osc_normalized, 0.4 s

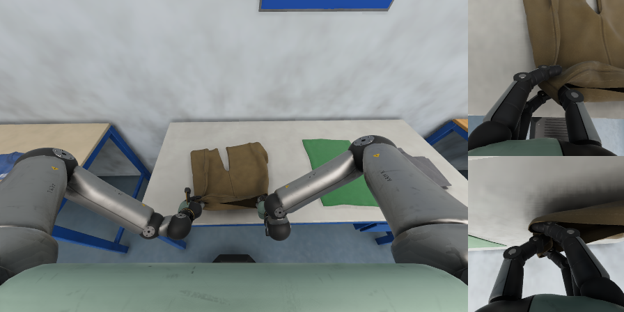R 409 -140 874, 66 0 -75, 0 100 -1, 0, tips 0 -1 141, 23 -12 141, 0 12 150, -23 -12 140. L 407 174 874, 64 0 -77, 0 -100 0, 0, tips 0 -3 142, 23 14 139, 0 -13 151, -23 14 139. Base. Head 0 52. Camera 130 1 1578, 61 0 -79, 0 -100 0

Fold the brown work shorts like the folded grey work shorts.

[-0.064, -0.002, -0.061, -0.001, 0.013, -0.001, 1.00, 0.000, 0.000, 0.000, 0.000, 0.000, 0.000, 0.000, 0.000, 0.000, 0.000, 0.000, 0.000, -0.016, 0.006, -0.013, 0.000, 0.007, 0.004, 1.00, 0.000, 0.000, 0.000, 0.000, 0.000, 0.000, 0.000, 0.000, 0.000, 0.000, 0.000, 0.000, 0.000, 0.000, 0.000, 0.000, 0.000]
